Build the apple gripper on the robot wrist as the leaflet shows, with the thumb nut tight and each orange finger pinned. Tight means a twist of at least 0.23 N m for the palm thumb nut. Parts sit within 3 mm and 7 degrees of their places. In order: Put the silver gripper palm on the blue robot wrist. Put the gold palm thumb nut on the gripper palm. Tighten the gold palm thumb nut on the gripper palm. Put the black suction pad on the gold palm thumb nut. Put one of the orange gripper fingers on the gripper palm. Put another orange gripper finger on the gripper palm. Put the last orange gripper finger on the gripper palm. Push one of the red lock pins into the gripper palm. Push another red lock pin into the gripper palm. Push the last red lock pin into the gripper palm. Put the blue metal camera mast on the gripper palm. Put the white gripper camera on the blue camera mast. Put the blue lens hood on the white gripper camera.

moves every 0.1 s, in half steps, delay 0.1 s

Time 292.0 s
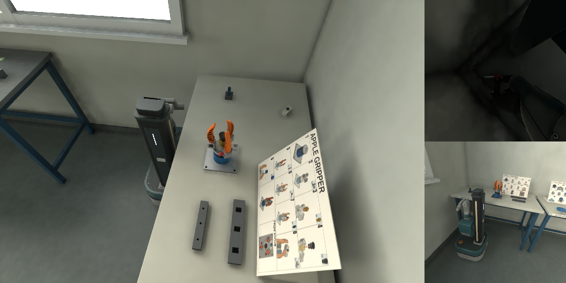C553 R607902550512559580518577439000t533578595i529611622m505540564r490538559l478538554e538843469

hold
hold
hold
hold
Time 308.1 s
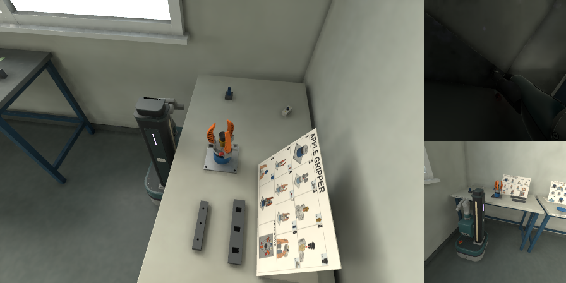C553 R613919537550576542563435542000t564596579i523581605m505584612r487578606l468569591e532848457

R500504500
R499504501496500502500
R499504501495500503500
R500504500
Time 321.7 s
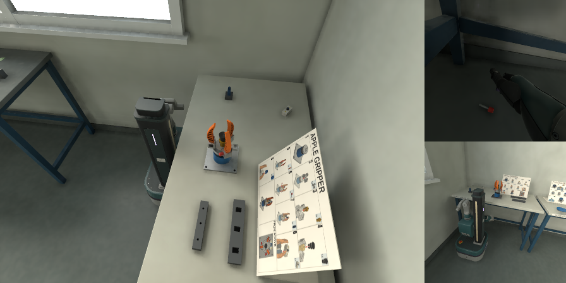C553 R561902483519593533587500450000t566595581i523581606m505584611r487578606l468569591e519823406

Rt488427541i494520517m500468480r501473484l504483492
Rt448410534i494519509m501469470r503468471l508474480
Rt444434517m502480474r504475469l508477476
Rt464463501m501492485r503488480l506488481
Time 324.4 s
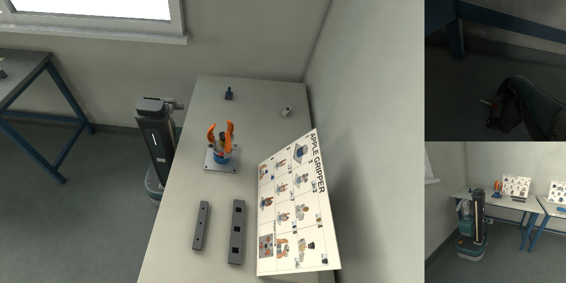C553 R561911484519593533587500450014t517526606i517566607m507544573r490540565l479539558e510834407

R499510499l500500502
R499510499503500500500r500500502l500500502
R499510499
R499510499501500499500
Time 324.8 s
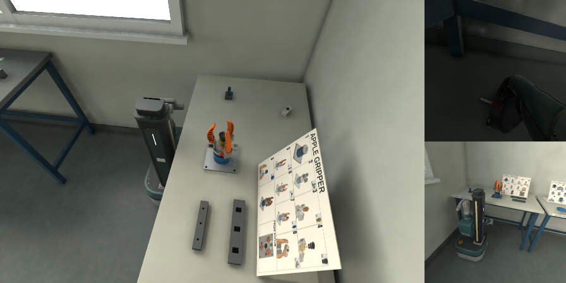C553 R561914483519592534586501450014t517527606i517567607m507544575r490540566l479539559e509835407

R499512501503500497500
R500510500
R501506499
R500504500
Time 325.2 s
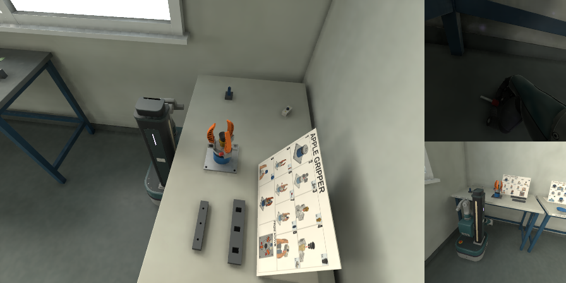C553 R561916483520591535586500449014t517527606i517567607m507544575r490540566l479539559e507837408

R500504500
R500504500
R499504499
R499504499
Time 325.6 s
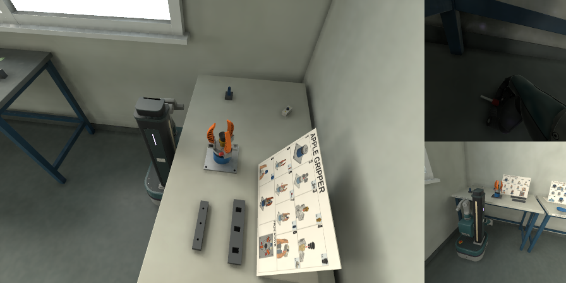C553 R561917484520591535586500450014t517527606i517567607m507544575r490540566l479539559e507837408

R500504500
R500504500
R500500500
Rt500499501
hold
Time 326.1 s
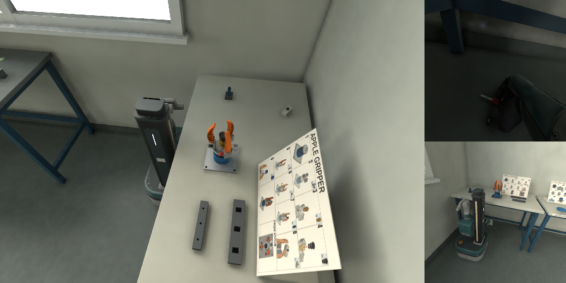C553 R561917483520591535586500450014t517527606i517567607m507544575r490540566l479539559e507837408

hold
Rt500499501
hold
R500500500t500502501i500498501
Rt500504500i500496500
Rt500504500i500495500
Rt500504500i500495500
Ri500495500
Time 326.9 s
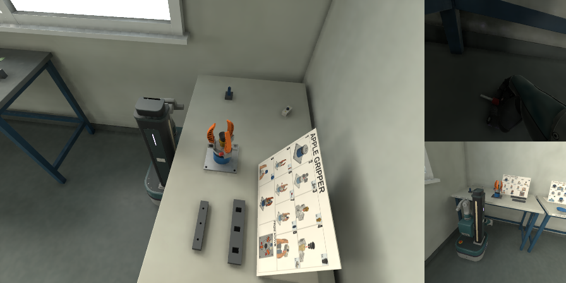C553 R561917483520591535586501450008t517530606i518563608m507544575r490540566l479539559e507837408

Rt500502500i501495500
Rt500503500i501495500
Rt500503500i501495500
Rt500500499i500499500
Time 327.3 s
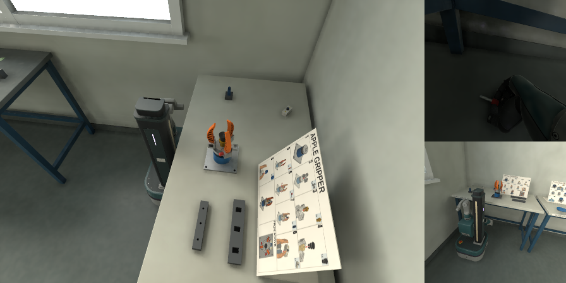C553 R561917483520591535586500450004t518532607i519558608m507544575r490540566l479539559e507837408

Rt500502498i500498498m500500498r500500499l500500499
Rt500503498i500497497m500500497r500500497l501500497
Ri500497499m500500497
Rt500501500m500500497r500500497
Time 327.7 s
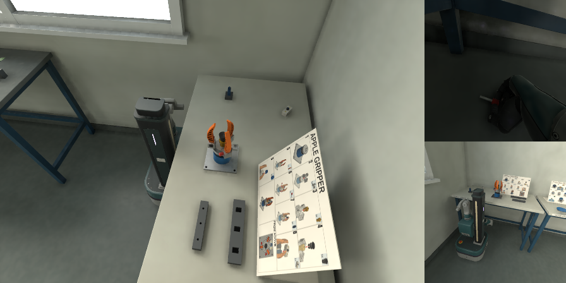C553 R561917483520591535586500450003t518533606i518558607m507544572r490540564l479539557e507837408

R500502500m500500497r500500497l500501498
Rm500500497r500501498
hold
hold
R500496500t500502499m500500499r500501499
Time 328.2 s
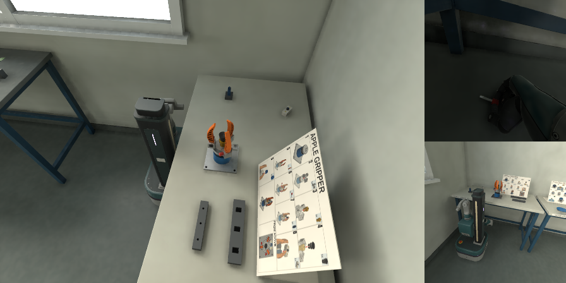C553 R561917483520591535586500450003t518533606i518557608m507544569r490541561l479540555e507837408

R501492501i501496498l500500499
R501488501i501496498m500500498r499501498
R500484500t500501499i501497498m500500499r499500499
R499480501
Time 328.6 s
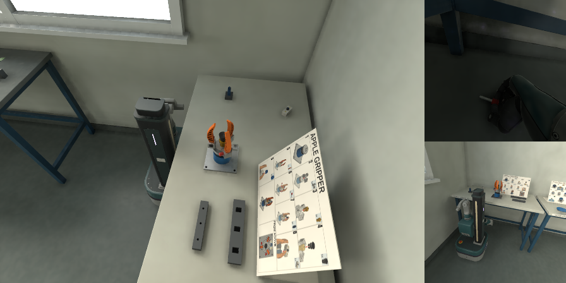C553 R561915483520591535586500449003t518533606i519558608m507544567r490542560l478540554e507836407

R500480500m500500501r500500501
R500480500
R500482500
R499486499e508490497
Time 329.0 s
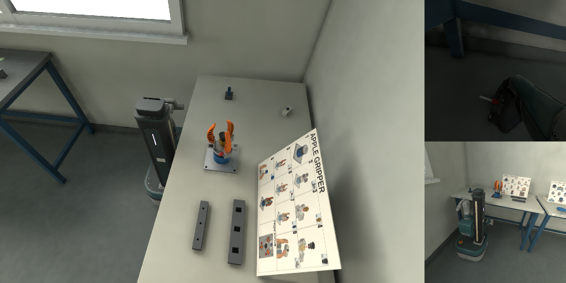C553 R561912483520591535586500449003t518533606i519558608m507544567r490542560l478540554e507835406

R500490500
R500494500
hold
hold
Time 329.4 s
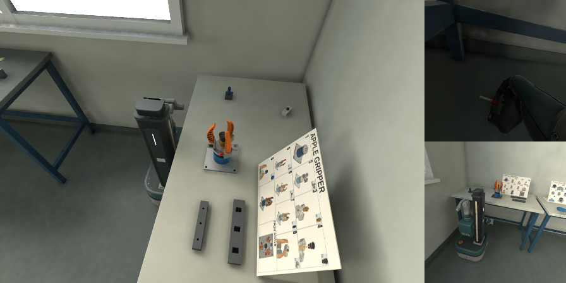C553 R561909483520591535586500450003t518533606i519558608m507544568r490542560l478540554e508834406

hold
hold
R501488499
R503476500
R504462498e492492491
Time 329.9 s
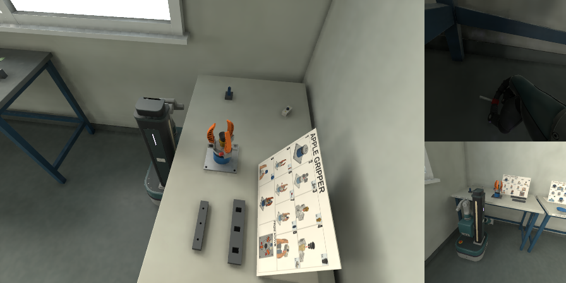C553 R561908483520591535586500449003t518533606i519558608m507544568r490542560l478540554e508833405

R505452497e478498489
R508444497e467506489
R513442498e461514492
R517440496e463520496
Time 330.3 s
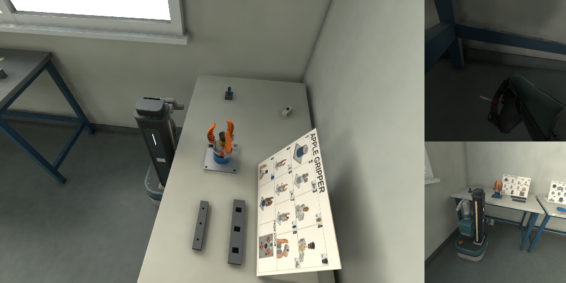C553 R563897482520592535586500449003t518533606i519558608m507544568r490542560l478540554e504832403

R520436496e467522500
R520436496e472524507
R520436496e475528513
R518438495e478532518
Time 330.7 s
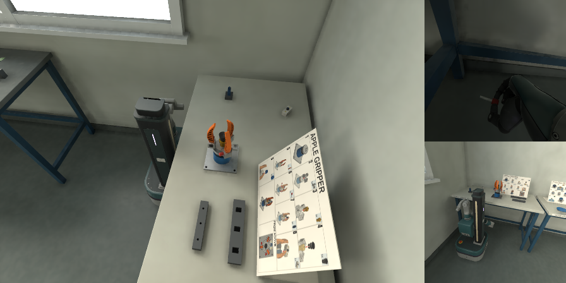C553 R567883482520591535586501450003t518533606i519558608m507544568r490542560l478540554e497837403

R518438495e484530521
R517440496e504514514
R515442498
R513450498
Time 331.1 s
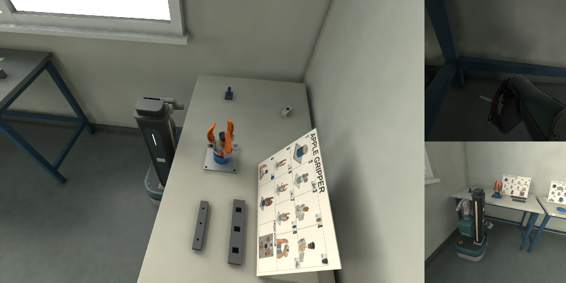C553 R571870480520591535586501450003t518533606i519558608m507544568r490542560l478540554e494842406

R511460499
R508472500
R504482501
R501492501
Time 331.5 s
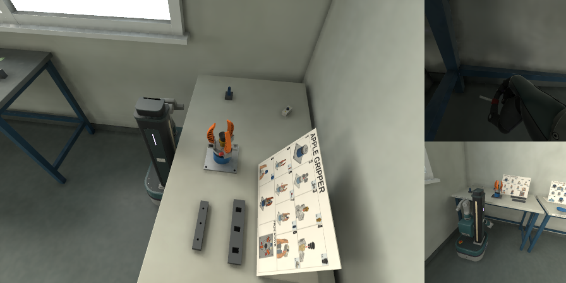C553 R573863480520591535586500450003t518533606i519558608m507544568r490542560l478540554e499840407

hold
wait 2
B499500496
B498501490
B496503483
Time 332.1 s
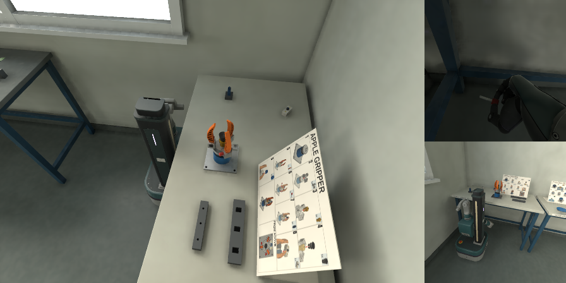C553 R573862479520591535586500449003t518533606i519558608m507544568r490542560l478540554e498840406

B495504477
B493504470
B492505463
B491506456
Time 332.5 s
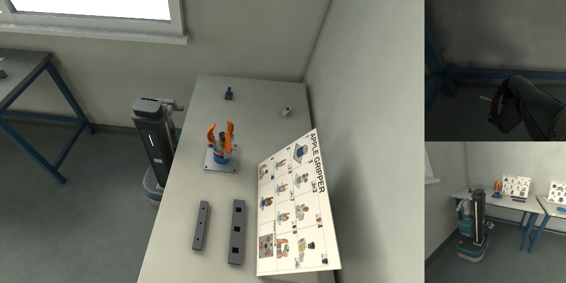C553 R572862466523591533582500442003t518533606i519558608m507544568r490542560l478540554e491840397

B490507451
B488508446
B487509440
B486510435
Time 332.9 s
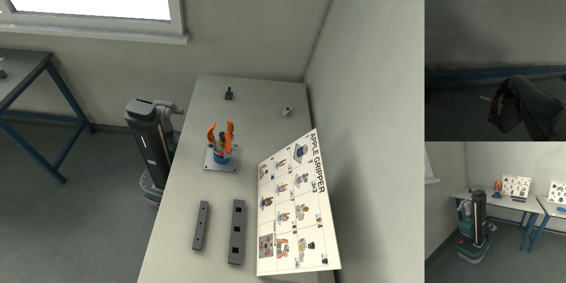C553 R568862444527591530574500432003t518533606i519558608m507544568r490542560l478540554e481840388

B486510431
B485511428
B484511424
B483512421
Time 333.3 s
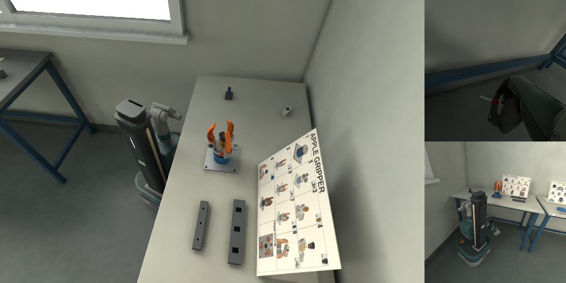C553 R555862406533591523556500417003t518533606i519558608m507544568r490542560l478540554e453840370

B483512419
B483513417
B483513416
B482513415
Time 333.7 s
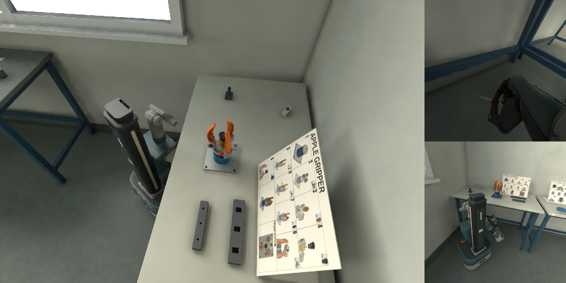C553 R535862375538591515537500407003t518533606i519558608m507544568r490542560l478540554e432840363

B482513415
B482513416
B483513417
B483512419
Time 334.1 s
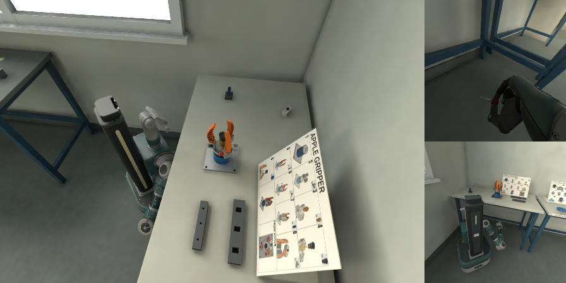C553 R503862345540591505512500401003t518533606i519558608m507544568r490542560l478540554e400840359

B484512421
B484511424
B485511427
B486510431
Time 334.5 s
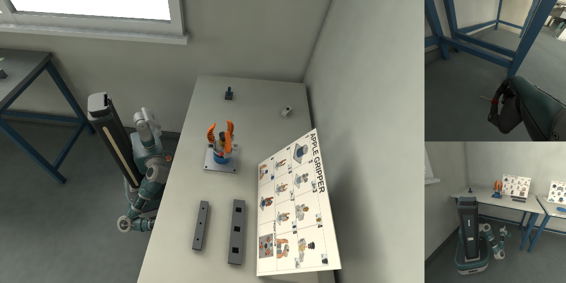C553 R467862324540591495488500401003t518533606i519558608m507544568r490542560l478540554e370840363

B486510435
B487509440
B488508445
B490507451
